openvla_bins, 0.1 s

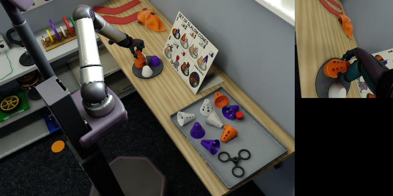R -57 -275 2001, 29 64 71, 31 -76 57, 42, tips 15 17 124, 24 75 125, 6 73 125, -10 41 61, -21 39 56. Base. Camera 1434, -16 -63 -76

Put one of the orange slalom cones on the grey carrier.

128 131 131 128 128 128 72 128 128 128 128 128 128 128 128 128 128 128 128 128 128 128 128 128 128
